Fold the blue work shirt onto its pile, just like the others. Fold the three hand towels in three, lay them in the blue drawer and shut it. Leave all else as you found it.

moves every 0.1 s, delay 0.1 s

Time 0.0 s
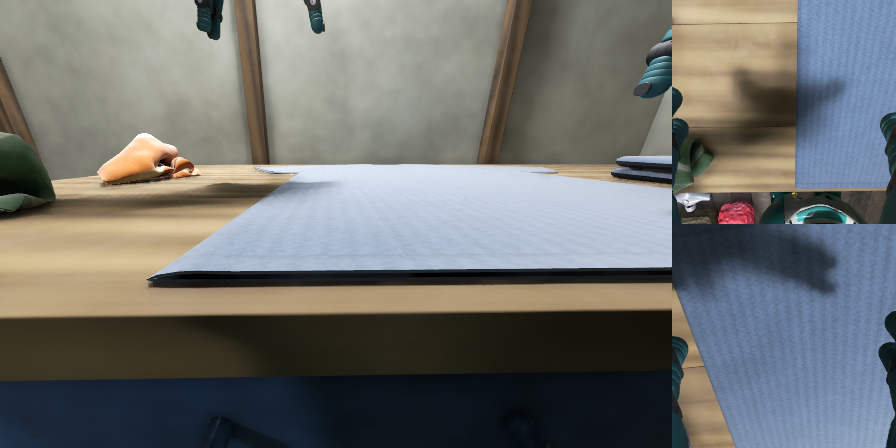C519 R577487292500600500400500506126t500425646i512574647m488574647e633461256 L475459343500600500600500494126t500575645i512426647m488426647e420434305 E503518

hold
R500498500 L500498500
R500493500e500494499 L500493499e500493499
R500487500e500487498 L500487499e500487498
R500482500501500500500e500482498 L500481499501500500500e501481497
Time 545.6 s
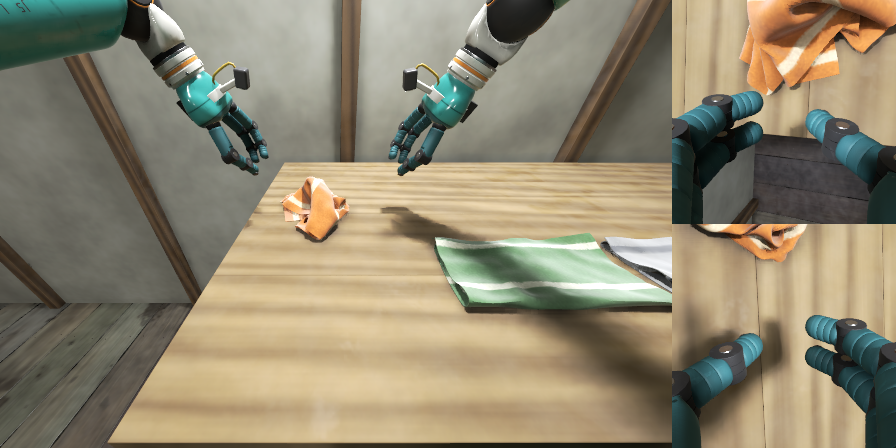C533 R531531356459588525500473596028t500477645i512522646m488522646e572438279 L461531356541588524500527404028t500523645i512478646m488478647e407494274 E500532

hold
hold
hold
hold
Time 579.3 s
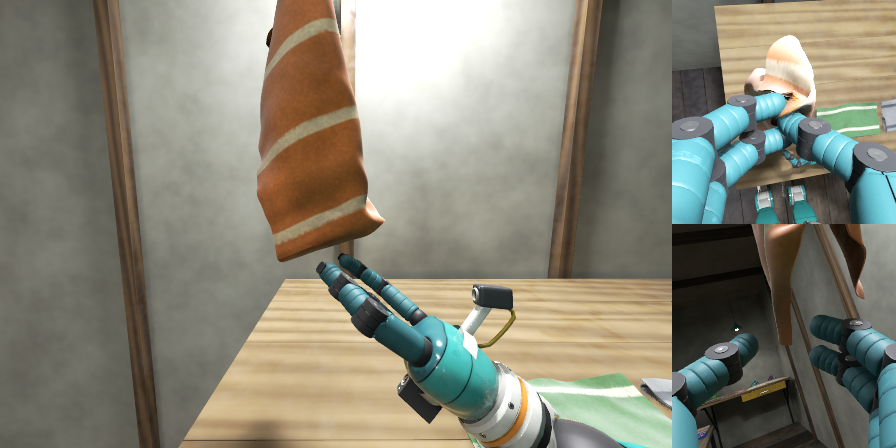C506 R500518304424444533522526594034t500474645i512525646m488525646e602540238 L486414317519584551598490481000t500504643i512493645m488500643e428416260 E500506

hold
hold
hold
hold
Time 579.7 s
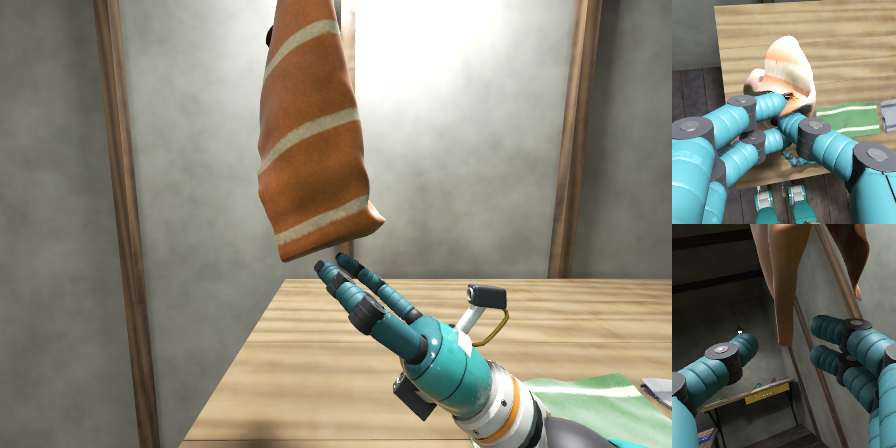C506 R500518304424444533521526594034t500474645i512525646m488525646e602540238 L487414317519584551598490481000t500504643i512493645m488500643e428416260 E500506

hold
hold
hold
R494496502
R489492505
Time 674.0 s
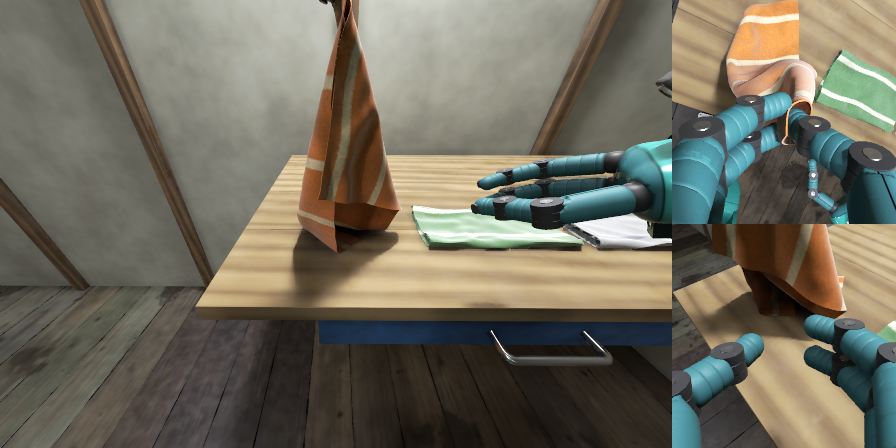C532 R542526304428540557562500579026t500478645i512521647m488521647e636471228 L498478327513596524590478537000t500506646i512497647m488495646e428451285 E500532

L500501500499492498500e499498500
hold
L500499500500499499500
hold
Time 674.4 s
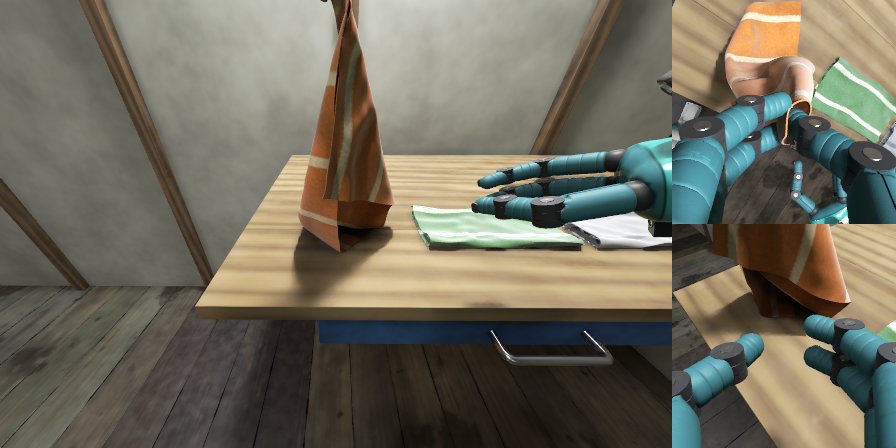C532 R542526304428540557562500579026t500478645i512521647m488521646e637470228 L498477327513596524585476546000t500506646i512497647m488495646e427449284 E500532

hold
hold
hold
L500500501
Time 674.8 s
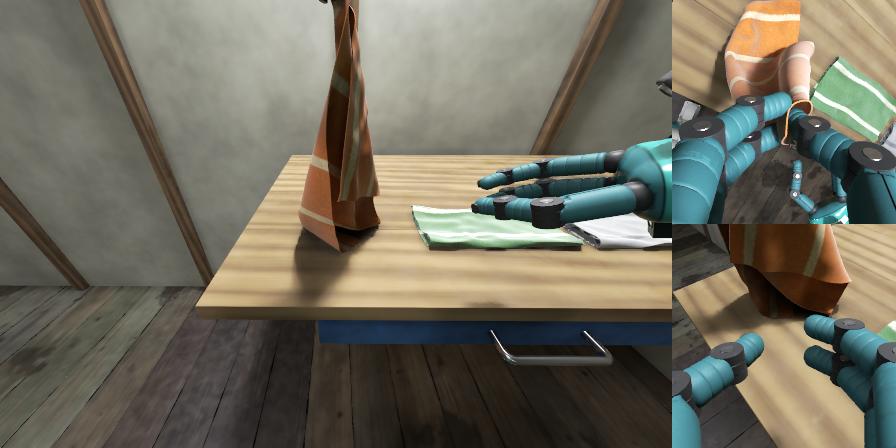C532 R542526304428540557562500579026t500478645i512521647m488521646e636471228 L499477327514596524585476546000t500506646i512497647m488495646e427449284 E500532

hold
hold
hold
hold
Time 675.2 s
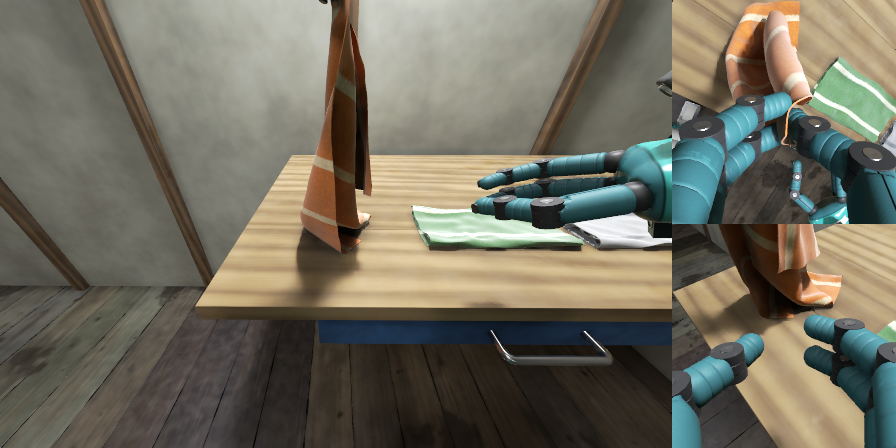C532 R542526304428540557562500579026t500478645i512521647m488521646e636471228 L499477328514596524585476546000t500506646i512497647m488495646e427449284 E500532

hold
hold
hold
hold
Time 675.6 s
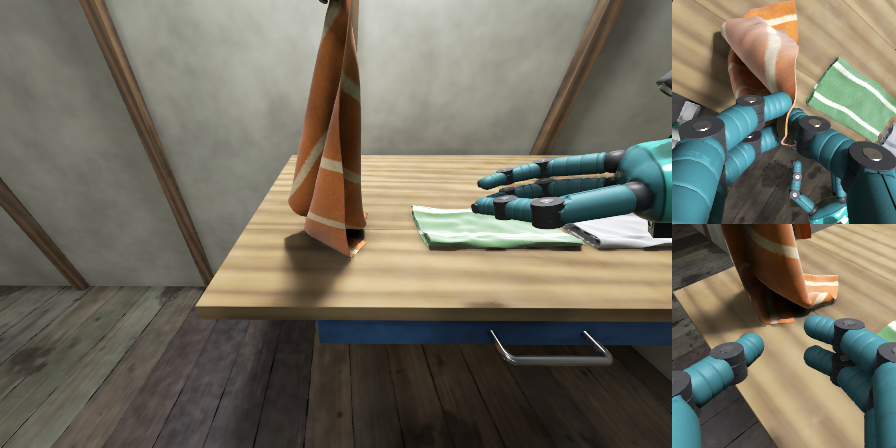C532 R542526304428540557562500579026t500478645i512521647m488521646e636471228 L499477328514596524585476546000t500506646i512497647m488495646e427449284 E500532

hold
hold
hold
hold
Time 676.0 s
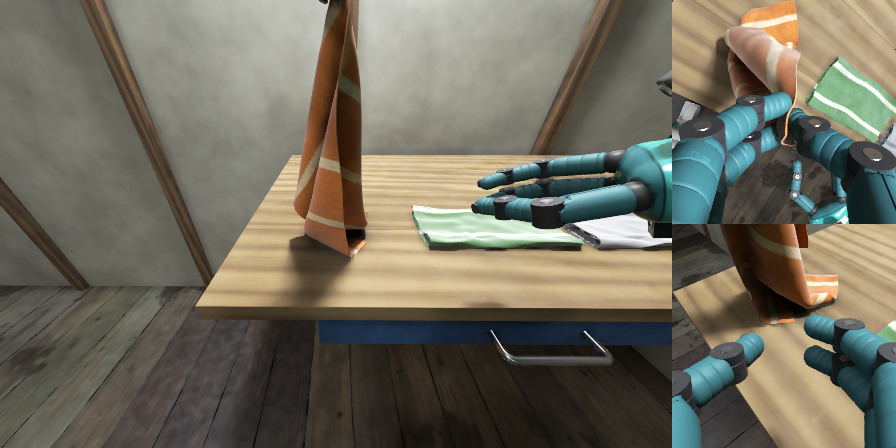C532 R542526304428540557562500579026t500478645i512521647m488521646e636471228 L499477328514596524585476546000t500506646i512497647m488495646e427449284 E500532

hold
hold
hold
hold
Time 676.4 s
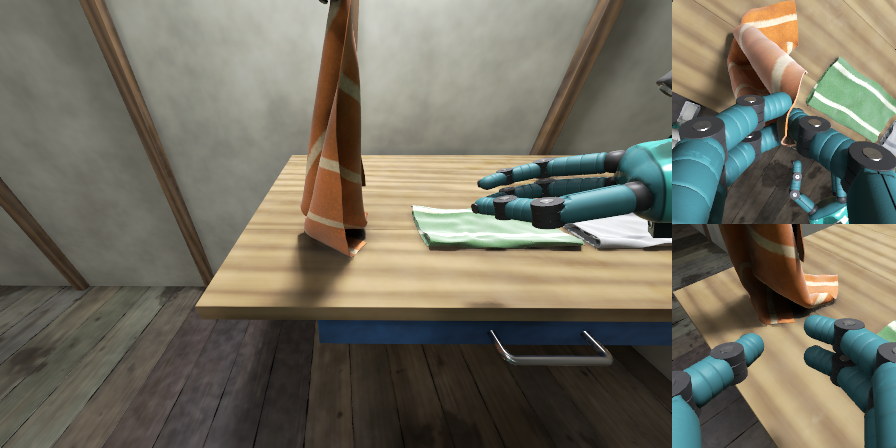C532 R542526304428540557562500579026t500478645i512521647m488521646e636471228 L499477328514596524585476546000t500506646i512497647m488495646e427449284 E500532

hold
hold
hold
hold
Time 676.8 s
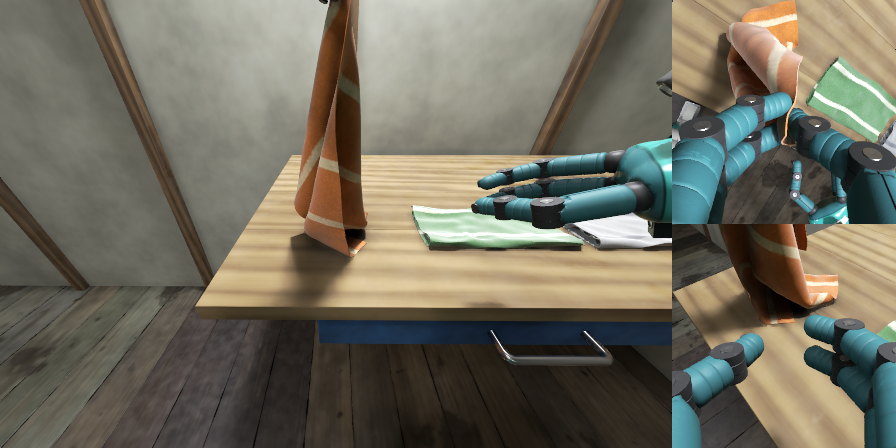C532 R542526304428540557562500579026t500478645i512521647m488521646e636471228 L499477328514596524585476546000t500506646i512497647m488495646e427449284 E500532

hold
hold
hold
hold
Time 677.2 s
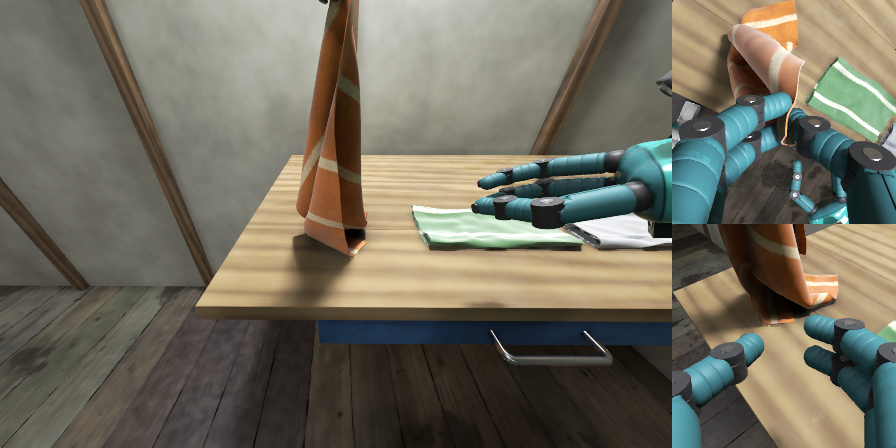C532 R542526304428540557562500579026t500478645i512521647m488521646e636471228 L499477328514596524585476546000t500506646i512497647m488495646e427449284 E500532

hold
hold
hold
hold
